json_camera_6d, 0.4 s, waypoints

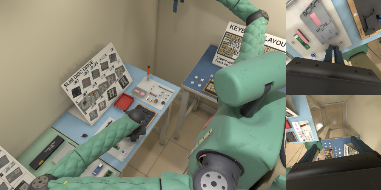R 211 -531 1395, 0 63 78, 44 -70 57, 110. L -51 242 1290, -9 64 76, 97 -11 20, 9. Camera 1978, 0 -63 -78
{"right": {"position": [0.211, -0.531, 1.395], "rotation": [-0.899, -0.343, 0.272, 0.438, -0.698, 0.566], "gripper": 0.110}, "left": {"position": [-0.051, 0.242, 1.290], "rotation": [-0.213, -0.760, 0.614, 0.973, -0.108, 0.205], "gripper": 0.009}}

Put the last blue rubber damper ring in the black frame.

{"right": {"position": [0.211, -0.531, 1.395], "rotation": [-0.899, -0.342, 0.272, 0.437, -0.699, 0.566], "gripper": 0.110}, "left": {"position": [-0.052, 0.240, 1.288], "rotation": [-0.213, -0.760, 0.614, 0.973, -0.108, 0.205], "gripper": 0.007}}
